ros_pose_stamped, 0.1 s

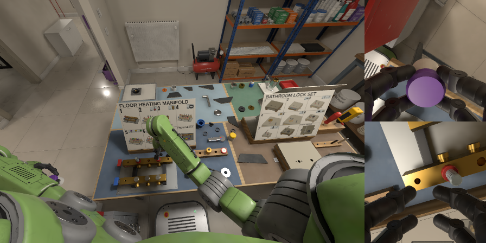R 405 58 154, 0 0 -100, 29 96 0, 17, tips 19 -17 147, 18 16 147, -18 17 147, -18 -17 147. L 300 558 201, 0 0 -100, 86 51 0, 21, tips 18 19 145, 18 -18 145, -18 -17 145, -18 18 145. Base. Head -6 54. Camera 105 -5 844, 58 -6 -81, -10 -99 0
right_pose: {position: {x: 0.4049, y: 0.0580, z: 0.1544}, orientation: {x: 0.148, y: 0.989, z: 0.002, w: 0.000}}
right_gripper: {position: 0.0173}
right_thumb: {thumb_x: 0.0189, thumb_y: -0.0170, thumb_z: 0.1466}
right_index: {index_x: 0.0184, index_y: 0.0163, index_z: 0.1468}
right_middle: {middle_x: -0.0184, middle_y: 0.0167, middle_z: 0.1467}
right_ring: {ring_x: -0.0184, ring_y: -0.0172, ring_z: 0.1468}
left_pose: {position: {x: 0.3003, y: 0.5578, z: 0.2006}, orientation: {x: -0.493, y: -0.870, z: 0.002, w: 0.001}}
left_gripper: {position: 0.0215}
left_thumb: {thumb_x: 0.0184, thumb_y: 0.0192, thumb_z: 0.1455}
left_index: {index_x: 0.0184, index_y: -0.0183, index_z: 0.1451}
left_middle: {middle_x: -0.0184, middle_y: -0.0171, middle_z: 0.1450}
left_ring: {ring_x: -0.0184, ring_y: 0.0179, ring_z: 0.1452}
base: {forward: 0.0000, left: 0.0000, turn_left: 0.000}
head: {pan: -0.100, tilt: 0.950}

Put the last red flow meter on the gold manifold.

right_pose: {position: {x: 0.4097, y: 0.0366, z: 0.1488}, orientation: {x: -0.035, y: 0.999, z: 0.001, w: 0.000}}
right_thumb: {thumb_x: 0.0189, thumb_y: -0.0170, thumb_z: 0.1465}
right_index: {index_x: 0.0184, index_y: 0.0162, index_z: 0.1469}
right_middle: {middle_x: -0.0184, middle_y: 0.0159, middle_z: 0.1468}
right_ring: {ring_x: -0.0184, ring_y: -0.0173, ring_z: 0.1472}
left_pose: {position: {x: 0.3003, y: 0.5579, z: 0.2008}, orientation: {x: -0.493, y: -0.870, z: 0.001, w: 0.000}}
left_gripper: {position: 0.0066}
left_thumb: {thumb_x: 0.0169, thumb_y: 0.0028, thumb_z: 0.1386}
left_index: {index_x: 0.0264, index_y: 0.0067, index_z: 0.1331}
left_middle: {middle_x: -0.0104, middle_y: 0.0059, middle_z: 0.1340}
left_ring: {ring_x: -0.0104, ring_y: -0.0071, ring_z: 0.1333}
base: {forward: 0.0000, left: -0.0001, turn_left: 0.000}
